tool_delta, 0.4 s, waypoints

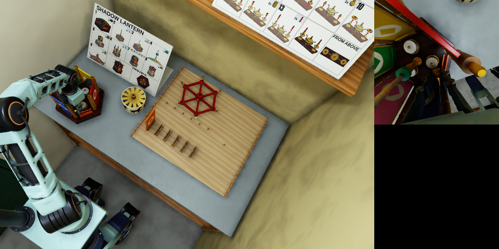R -370 1240 509, -9 100 -5, 76 4 -64, 25. Base. Camera 1321, 11 93 34, 99 -12 0

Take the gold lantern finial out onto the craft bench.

R502504466500500500475 B500500500
